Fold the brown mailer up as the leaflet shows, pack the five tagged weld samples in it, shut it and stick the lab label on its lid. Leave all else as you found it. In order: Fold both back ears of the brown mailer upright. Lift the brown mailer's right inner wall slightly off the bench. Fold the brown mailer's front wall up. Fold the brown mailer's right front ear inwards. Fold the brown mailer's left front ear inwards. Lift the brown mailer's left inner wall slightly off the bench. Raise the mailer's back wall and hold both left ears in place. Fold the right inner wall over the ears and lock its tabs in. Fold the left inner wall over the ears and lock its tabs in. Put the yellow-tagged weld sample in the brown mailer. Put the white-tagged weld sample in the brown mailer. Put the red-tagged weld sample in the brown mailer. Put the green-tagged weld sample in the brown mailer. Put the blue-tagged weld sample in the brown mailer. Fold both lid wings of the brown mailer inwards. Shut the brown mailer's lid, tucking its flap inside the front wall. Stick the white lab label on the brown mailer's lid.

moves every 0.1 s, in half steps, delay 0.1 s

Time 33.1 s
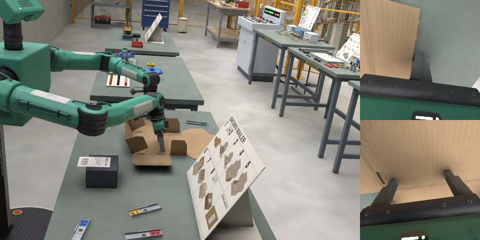C521 R494689650521598504483500599096e432630570 L473690732499600504488496599000e405633793

L502498489
L501486490
L502472489
L504460481496500499500
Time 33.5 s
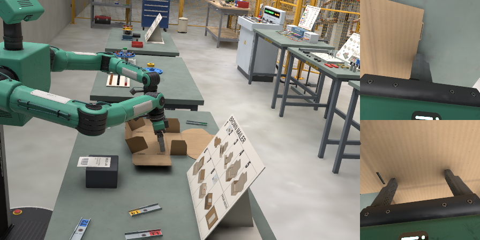C521 R494689650521598504483500599096e432630570 L473688731499600505488495599000e406633792

L505456472493500499500
L506458464486500498500
L505462459481500496500
L505470456476500497500
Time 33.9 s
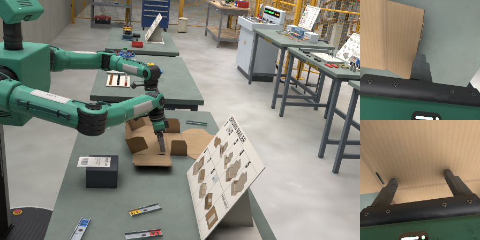C521 R494689650521598504483500599096e432630570 L474680728500600500487500599000e407631792

L507476454474502495500e500496500
L507484454479502497500e504498496
L505490456486500498500
L504500469490500499500
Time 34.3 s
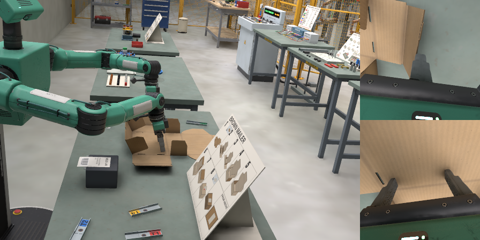C521 R494689650521598504483500599096e432630570 L475673720502599486488514598000e407629792

R497520500
hold
hold
L507488522506502500500
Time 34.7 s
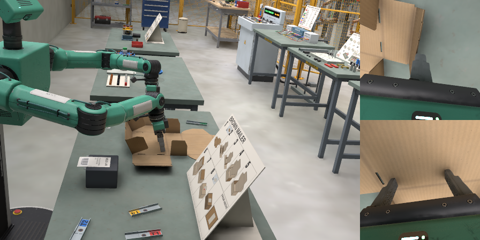C521 R494689650521598504483500599096e432630570 L475672718502598482488518598000e408630791

L516464542508506500500
L529446519508530497500
L537446475507556493540
L549460439504576490540
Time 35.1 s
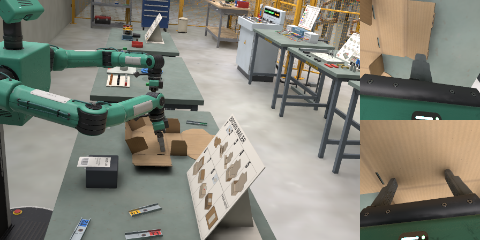C521 R494689650521598503483500599096e432630570 L479665722501599487502513599000e409627791

L555474429501586487540
L559488427499590486540e555492431
L557498430499588486540e551494430
L554508430497590486540e547500429
